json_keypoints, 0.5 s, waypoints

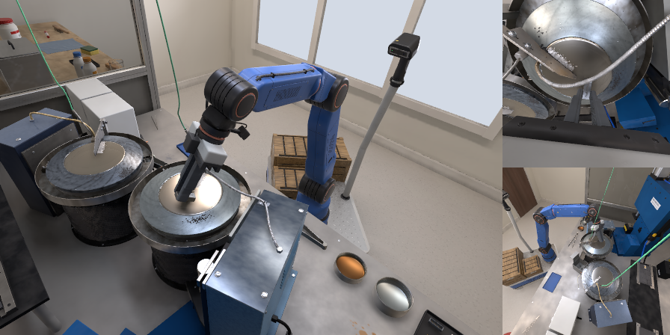R 814 -581 1047, 20 -43 -88, 91 42 0, 20. Camera 1317 -426 1553, -77 2 -63, -2 100 5
{"arm": {"points": [790.2, -530.1, 1153.4, 795.8, -589.4, 1047.4, 831.8, -572.9, 1047.4]}}

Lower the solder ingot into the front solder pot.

{"arm": {"points": [790.7, -530.5, 1144.2, 788.0, -593.6, 1038.2, 840.3, -569.4, 1038.1]}}
